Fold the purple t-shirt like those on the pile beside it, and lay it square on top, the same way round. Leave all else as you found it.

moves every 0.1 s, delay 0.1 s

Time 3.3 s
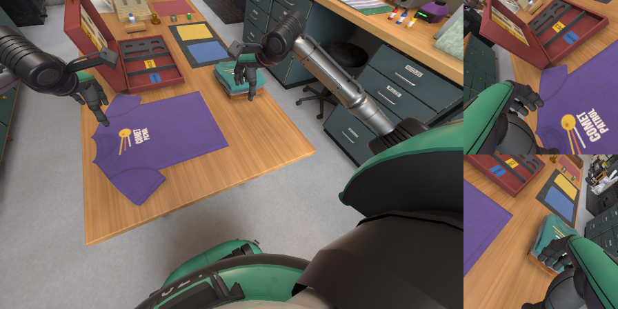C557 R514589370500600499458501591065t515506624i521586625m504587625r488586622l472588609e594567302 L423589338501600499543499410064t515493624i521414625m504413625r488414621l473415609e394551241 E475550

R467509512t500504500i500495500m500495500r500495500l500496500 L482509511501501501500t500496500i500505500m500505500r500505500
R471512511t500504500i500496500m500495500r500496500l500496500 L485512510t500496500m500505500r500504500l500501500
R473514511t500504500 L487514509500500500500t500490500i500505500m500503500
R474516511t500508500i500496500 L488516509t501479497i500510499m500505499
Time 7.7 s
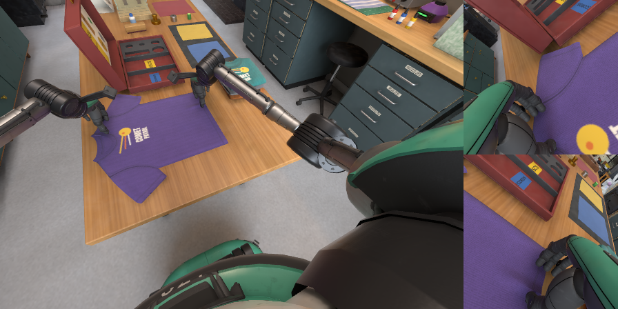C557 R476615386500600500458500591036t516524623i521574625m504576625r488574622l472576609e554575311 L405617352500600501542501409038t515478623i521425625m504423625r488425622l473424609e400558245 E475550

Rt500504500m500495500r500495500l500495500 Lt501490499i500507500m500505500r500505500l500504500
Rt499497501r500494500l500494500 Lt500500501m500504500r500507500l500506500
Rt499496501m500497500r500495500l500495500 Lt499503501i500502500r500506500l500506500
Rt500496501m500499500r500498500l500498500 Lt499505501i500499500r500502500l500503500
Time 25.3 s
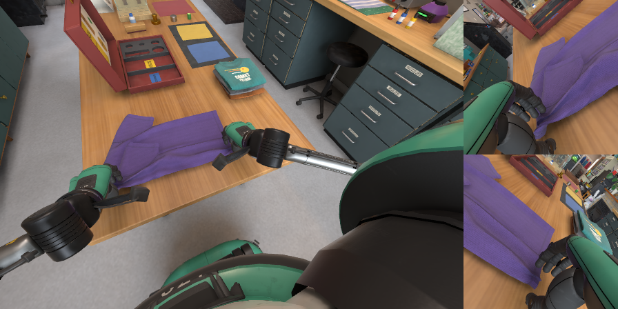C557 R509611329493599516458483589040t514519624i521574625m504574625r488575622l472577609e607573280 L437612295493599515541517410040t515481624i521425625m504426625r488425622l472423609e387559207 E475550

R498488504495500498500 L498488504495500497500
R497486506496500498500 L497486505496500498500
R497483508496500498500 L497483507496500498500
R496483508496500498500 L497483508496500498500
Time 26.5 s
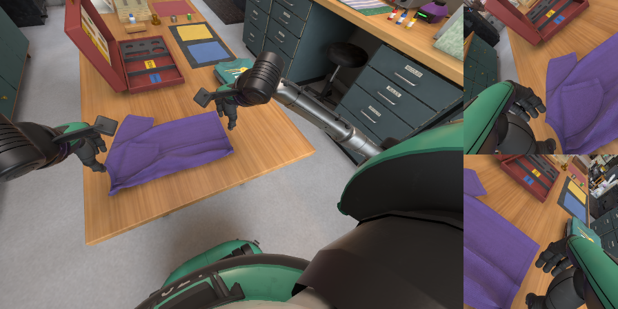C557 R503590340499600502458498591040t514519624i521574625m504574625r488575622l472577609e592576296 L432592306500600502542502409040t515481624i521425625m504426625r488425622l472423609e385552218 E475550

R493481517499500500500 L492481517
R493482517 L493482517
R494484515 L494484515500500500500
R494487512 L494487512
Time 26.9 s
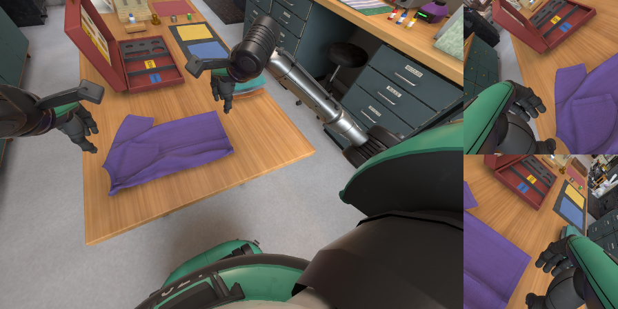C557 R500582347500600500458500591040t514519624i521574625m504574625r488575622l472577609e584574303 L429584313500600501542501409040t515481624i521425625m504426625r488425622l472423609e386550223 E475550

R496491509500501500500 L496490508500500500500
R498494506 L497494505
R499497503500500500500
L500499501
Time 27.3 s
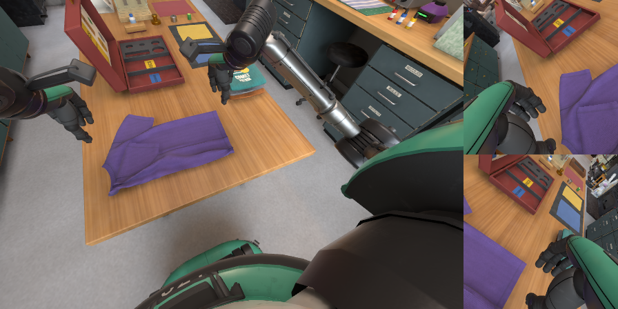C557 R498579351500600500458500591040t514519624i521574625m504574625r488575622l472577609e580573306 L427580317500600500542500409040t515481624i521425625m504426625r488425622l472423609e387549226 E475550

hold
R500499499
Rt501499500i500501500m500501500r500501500l500501500 Lt500501500i500499500m500499500r500499500l500499500
R500501499 L500501499500499500500
R501504498t500498500i500502500m500502500r500502500l500502500 L500504498t500502500i500498500m500498500r500498500l500498500
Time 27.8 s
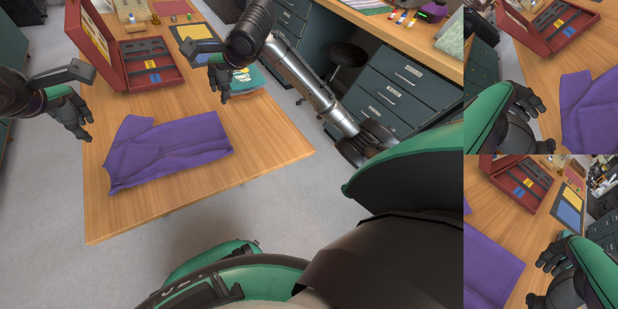C557 R498579351500600500458500591040t515519624i521574625m504574625r488575622l472577609e580573306 L427580317500600500542500409040t515481624i521425625m504425625r488425622l472423609e387549227 E475550

R501508497 L501508497500499500500i500499500
R501511495t500498500i500502500m500502500r500502500l500502500 L501511495500498500500t500502500i500498500m500498500r500498500l500498500
R501515493 L501514494500497500500
R501517493t500498500i500502500m500502500r500502500l500502500 L501517494500497500500t500502500i500498500m500498500r500498500l500498500e499503495
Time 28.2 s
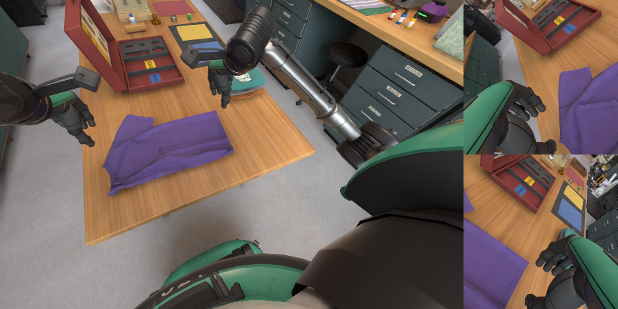C557 R498582349500600500458500591044t515517624i521576625m504576625r488577622l472579609e581574305 L427584315500600500544500410044t515483624i521424625m504423625r488423622l472421609e387550225 E475550

R501519492 L501519493500496500500
R501521491t500498500i500502500m500502500r500502500l500502500 L501520492500496500500t501503500i500498500m500498500r500498500l500498500
R501521490 L502521492500496500500
R501521490t500498500i500502500m500502500r500502500l500502500 L502521492500496500500i500498500m500498500r500498500l500498500
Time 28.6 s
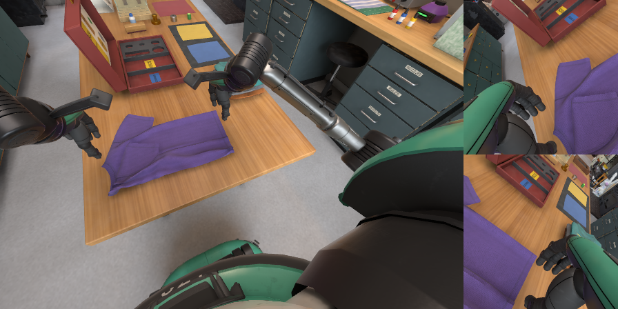C557 R499590346500600500458500591048t515516624i521578625m504578625r488579622l472581609e585577300 L428592312500600500549500413048t515485624i521422625m504421625r488421622l472419609e387552223 E475550

R502521491500500499500 L502521492500496500500t500501500
R501521491t500498500i500502500m500502500r500502500l500502500e509501492 L501521492500496500500t500502500i500498500m500498500r500498500l500498500
R501520491 L501520493500496500500
R501518492t500498500i500502500m500502500r500502500l500502500 L501518493500497500500t500503500i500498500m500498500r500498500l500498500
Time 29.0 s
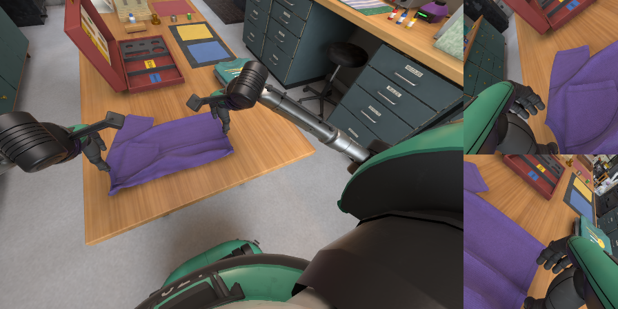C557 R499599342500600500458500591052t515514624i521580625m504580625r488581622l472583609e588578296 L428601309500600500554500416052t515487624i521420625m504419625r488419622l472417609e388556221 E475550

R501515493 L501515494500497500500t500502500
R501512495t500498500i500502500m500502500r500502500l500502500 L501512495t500502500i500498500m500498500r500498500l501498500
R501509496 L501509497500499500500
R500506498 L500505498500499500500
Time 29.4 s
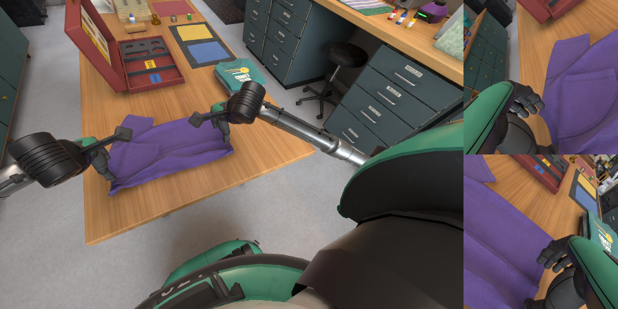C557 R500606339500600500458500591055t515512624i521582625m504582625r488583622l472585609e590579293 L429608307500600500558500418056t515489624i521418625m504417625r488417622l472415609e388558219 E475550

R500502499 L500502499
hold
hold
hold
R500502500 L500502501
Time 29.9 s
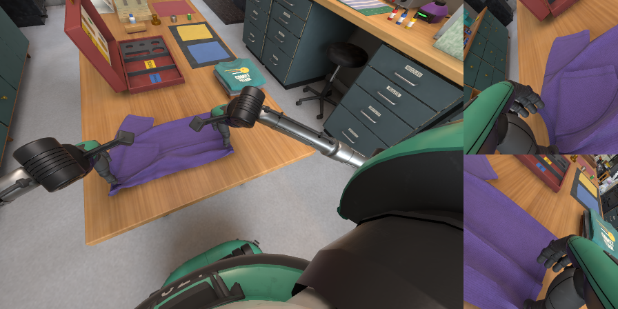C557 R500608339500600500458500591057t515511624i521583625m504583625r488583622l472586609e591580293 L429610306500600500558500419058t515490624i521417625m504417625r488416622l473414609e388559219 E475550

R500504500 L500504501500499500500
R500506501 L500506501
R501508502 L500508501
R501509502 L500508501
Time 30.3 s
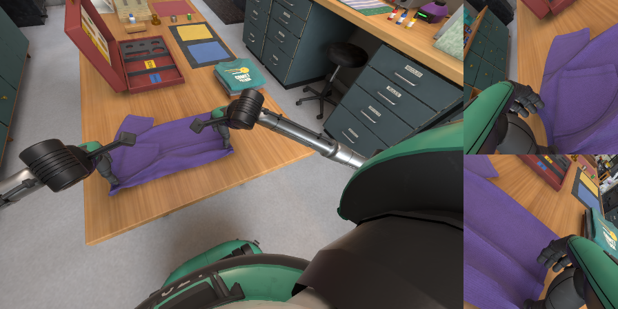C557 R500610339500600500458500591057t515511624i521583625m504583625r488583622l472586609e591580292 L429612307500600500559500419058t515490624i521417625m504417625r488416622l473414609e389560219 E475550

R501508501 L499508501500499500500e500500503
R500507500 L499507501
R500507500 L500506500
R500506499 L501505499
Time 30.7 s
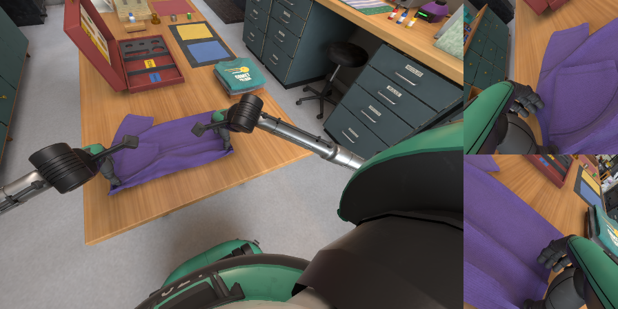C557 R500613339500600500458500591057t515511624i521583625m504583625r488583622l472586609e591580291 L429615307500600500560500420058t515490624i521417625m504417625r488416622l473414609e389560220 E475550

R501505498 L501505499
R501504499 L500504499
R501504500500499500500t501499500 L500504499t500501500
hold
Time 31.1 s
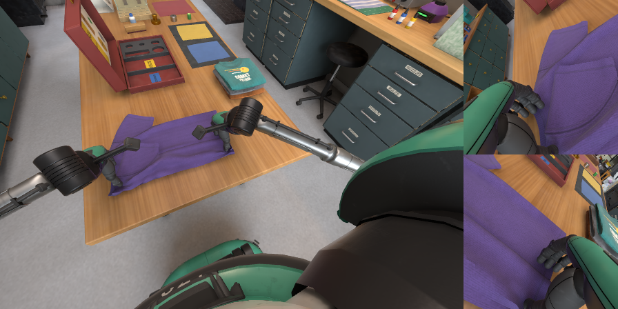C557 R500615339500600500458500591056t515512624i521583625m504583625r488583622l472586609e592581291 L429616307500600501560500420058t515489624i521417625m504417625r488416622l473414609e389561220 E475550

Rt501498500
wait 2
R501503499t500497501i500501500r500501500 L500503498t501502500i500499500m500499500r500499500
R501502498t500495501i500502500m500502500r500503500l501502500 L501503498500501501500t501504500i500497500m500498500r500497500l500498500
R501502497t500493501i500503500m500503500r500503500l501503500 L501503497500502501500t501507500i500496500m500497500r500496500l500497500
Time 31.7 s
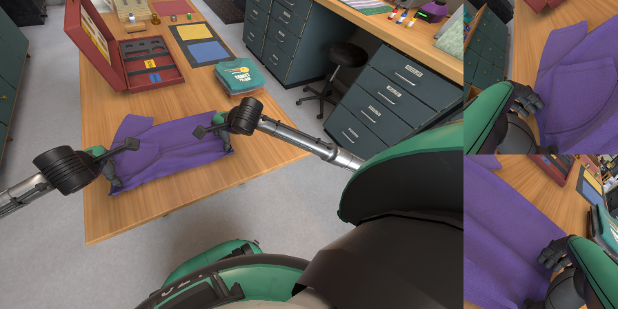C557 R500615339500600500458500591057t515512624i521583625m504583625r487584622l472586609e592580291 L429616307501600500560500420058t515489624i521417625m504416625r488416622l473414609e389561220 E475550

Rt500493500i500502500l500502500 L501503497500502500500t501506500i500498500m500498500r500498500l500498500
R501503498t500492499i500503500m500503500r500503500l500502499 L501503497t500509500i500497500m500496500r500497500l500498499
R502503498t500491499i500504500m500504500r500503500l500502499 L501503497500501500500i500499500m500498500r500499500
R502503497t500491499i500504500r500504500l500503499 L501502497500502501500t500510500i500496500m500496500r500497500l500497499
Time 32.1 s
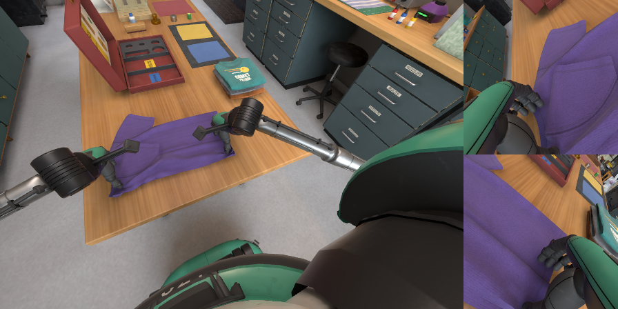C557 R500615339500600500458500591064t515507625i521586625m504586625r487587622l472589609e592580290 L429616306501600500558500418064t516493624i521413625m504413625r487413622l473411609e389560219 E475550

Rm500504500l500501500 L501502497t500507500i500498500m500498500
R501502498t501494500i500504500m500505500r500503500l500502500 L501503497500501500500t500508500i500496500m500495500r500496500l499494498
R501501498t501494500i500505500m500506500r500503500l500503499 L501503497500501500500t499507499i500497500r500496500l499496498
R501501498i500506500m501506500r500503500 L501502497500501500500i500496500m501495500l500497499
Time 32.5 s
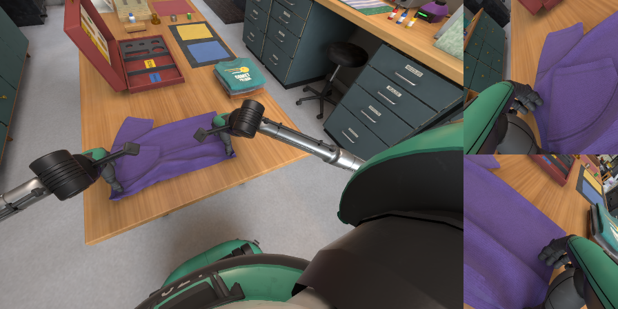C557 R501615338500600500458500591075t515500624i521590625m504590625r487591622l472592608e593580290 L430616305500600500556500417075t516500624i521410625m504410625r487409622l473408608e389560218 E475550

R501502498t500495499i500506499m501507500r500503500l500504498 L501502498500501500500t499506499i500496500m501494500r500496500l500497499
R501501498t500497499i500505499 L501502498500502500500l500496498
R501501498t500497499i500505499m500507500r500503500l500503499 L501502497t500505500i500497500m500493500r500497500l500496498
R501501499t500500501i500502500 Lm500494500r500498500
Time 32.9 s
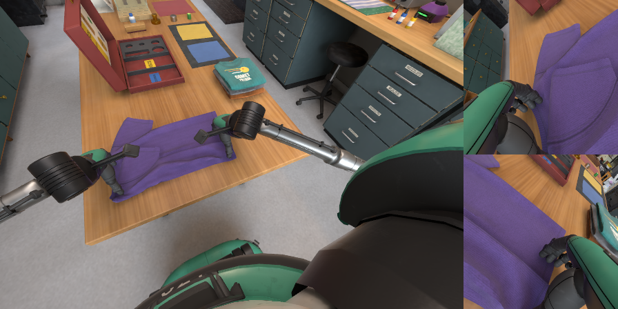C557 R501615337500600500458500591087t515494624i521596625m504596625r487594622l473593608e593580289 L430616304501600500555500416084t515505624i521405625m504406625r487405622l473405607e388560217 E475550

R501501499t500501501m500506500r500504500l499505498 L500502498500501500500t500505499i500497500m500493500r500497500l499495498
R501501498t500502501i500499501 L500502497t500504499m500495500
R501501498t500500501i500501500m500505500r500503500l500504498 L501502497500501500500t500505499i500497500m500494500r500497500l499495498
R501501498i500501500 L501502498m500498500
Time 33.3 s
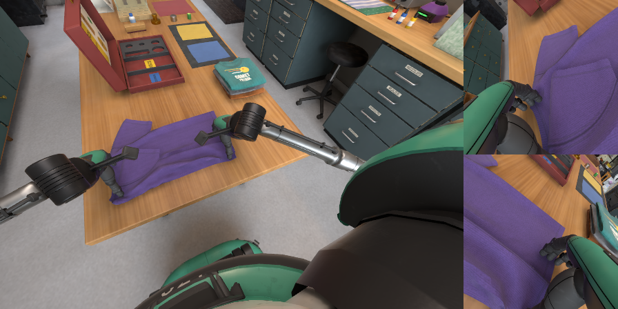C557 R502615336500600500458500591090t515495624i521599625m504601625r487598622l472598606e594580289 L430617304501600500554500416092t515508624i521402625m504399625r487402622l472402606e388560216 E475550

R501501498t500497500i500502501m499504501r500503500l500503498 L501501498500501501500t500504499i500496500r500497500l500498499
R501501498t500497499 L501501497t500502499m500502500l500498499
R501501498t500495498i500502500m499504500r500503500l499504498 L501501497500501500500t500503499i500496499m499500500r500497500l500497499
Rt500496499m500503500r500502500l499504498 L501501498
